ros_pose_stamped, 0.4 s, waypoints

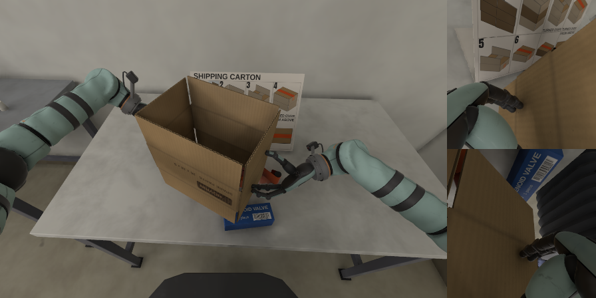R 379 -96 225, 21 95 23, -61 31 -73, 81, tips 13 -8 103, 18 83 106, 3 90 105. L 523 154 224, -67 -67 -32, -66 34 68, 81, tips 12 9 103, 17 -83 106, 4 -89 106. Base. Head 0 45. Camera 122 -1 620, 64 0 -77, 0 -100 0
right_pose: {position: {x: 0.3791, y: -0.0959, z: 0.2254}, orientation: {x: -0.556, y: 0.280, z: 0.195, w: 0.758}}
right_gripper: {position: 0.0806}
right_thumb: {thumb_x: 0.0126, thumb_y: -0.0080, thumb_z: 0.1027}
right_index: {index_x: 0.0175, index_y: 0.0835, index_z: 0.1057}
right_middle: {middle_x: 0.0034, middle_y: 0.0898, middle_z: 0.1052}
left_pose: {position: {x: 0.5231, y: 0.1541, z: 0.2244}, orientation: {x: 0.577, y: -0.573, z: -0.005, w: 0.582}}
left_gripper: {position: 0.0806}
left_thumb: {thumb_x: 0.0121, thumb_y: 0.0089, thumb_z: 0.1025}
left_index: {index_x: 0.0172, index_y: -0.0829, index_z: 0.1056}
left_middle: {middle_x: 0.0036, middle_y: -0.0894, middle_z: 0.1056}
base: {forward: 0.0000, left: 0.0000, turn_left: 0.000}
head: {pan: -0.001, tilt: 0.781}

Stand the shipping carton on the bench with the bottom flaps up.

right_pose: {position: {x: 0.3814, y: -0.0906, z: 0.2278}, orientation: {x: -0.554, y: 0.279, z: 0.195, w: 0.760}}
right_gripper: {position: 0.0675}
right_thumb: {thumb_x: 0.0177, thumb_y: -0.0061, thumb_z: 0.1033}
right_index: {index_x: 0.0178, index_y: 0.0744, index_z: 0.1068}
right_middle: {middle_x: 0.0035, middle_y: 0.0906, middle_z: 0.1051}
left_pose: {position: {x: 0.5191, y: 0.1489, z: 0.2241}, orientation: {x: 0.575, y: -0.574, z: -0.005, w: 0.583}}
left_gripper: {position: 0.0671}
left_thumb: {thumb_x: 0.0164, thumb_y: 0.0062, thumb_z: 0.1026}
left_index: {index_x: 0.0190, index_y: -0.0737, index_z: 0.1076}
left_middle: {middle_x: 0.0037, middle_y: -0.0892, middle_z: 0.1055}
base: {forward: 0.0008, left: 0.0277, turn_left: 0.004}
head: {pan: 0.005, tilt: 0.780}
